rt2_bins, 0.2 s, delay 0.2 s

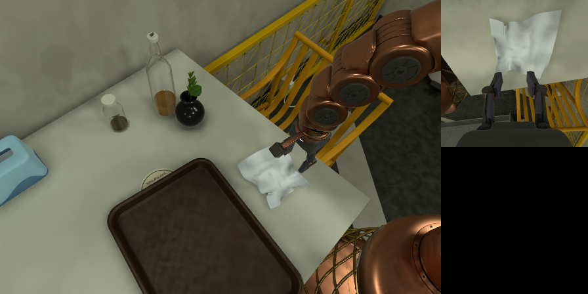R 448 58 97, 0 1 -100, 99 -16 0, 48. Camera 349 450 718, 35 -38 -86, -70 -71 4

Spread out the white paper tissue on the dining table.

0 129 124 128 128 128 126 127
